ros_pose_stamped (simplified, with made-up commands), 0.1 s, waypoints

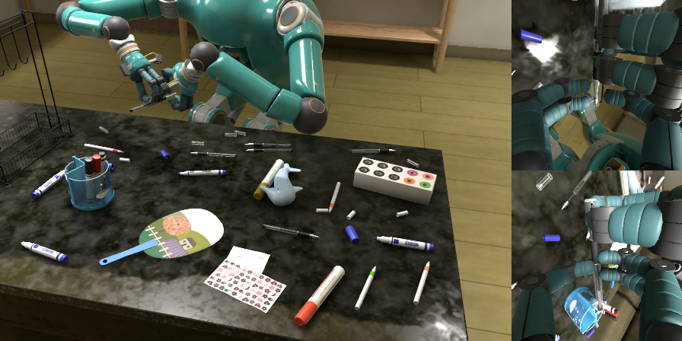R 504 -6 623, 15 69 -71, 15 69 70, 3, tips 0 -10 129, 12 9 130, -12 10 130. L 451 -4 622, -15 -69 -71, -15 -69 70, 15, tips 0 17 129, 12 -15 130, -12 -15 130. Base. Camera 1428 919 1277, -69 -45 -57, -55 84 0
right_pose: {position: {x: 0.5036, y: -0.0058, z: 0.6229}, orientation: {x: 0.100, y: 0.919, z: 0.379, w: 0.043}}
right_gripper: {position: 0.0026}
right_thumb: {thumb_x: 0.0000, thumb_y: -0.0104, thumb_z: 0.1285}
right_index: {index_x: 0.0115, index_y: 0.0091, index_z: 0.1296}
right_middle: {middle_x: -0.0115, middle_y: 0.0096, middle_z: 0.1296}
left_pose: {position: {x: 0.4506, y: -0.0040, z: 0.6220}, orientation: {x: 0.919, y: -0.099, z: -0.041, w: 0.379}}
left_gripper: {position: 0.0146}
left_thumb: {thumb_x: 0.0000, thumb_y: 0.0168, thumb_z: 0.1285}
left_index: {index_x: 0.0115, index_y: -0.0152, index_z: 0.1301}
left_middle: {middle_x: -0.0115, middle_y: -0.0146, middle_z: 0.1299}
base: {forward: 0.0000, left: 0.0000, turn_left: 0.000}

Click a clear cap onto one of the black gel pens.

right_pose: {position: {x: 0.5044, y: -0.0061, z: 0.6229}, orientation: {x: 0.101, y: 0.919, z: 0.378, w: 0.042}}
right_gripper: {position: 0.0000}
right_thumb: {thumb_x: 0.0000, thumb_y: 0.0034, thumb_z: 0.1194}
right_index: {index_x: 0.0115, index_y: -0.0035, index_z: 0.1217}
right_middle: {middle_x: -0.0115, middle_y: -0.0021, middle_z: 0.1228}
left_pose: {position: {x: 0.4506, y: -0.0040, z: 0.6240}, orientation: {x: 0.920, y: -0.100, z: -0.041, w: 0.377}}
left_gripper: {position: 0.0211}
left_thumb: {thumb_x: 0.0000, thumb_y: 0.0191, thumb_z: 0.1285}
left_index: {index_x: 0.0115, index_y: -0.0187, index_z: 0.1301}
left_middle: {middle_x: -0.0115, middle_y: -0.0184, middle_z: 0.1299}
base: {forward: 0.0001, left: -0.0003, turn_left: 0.000}
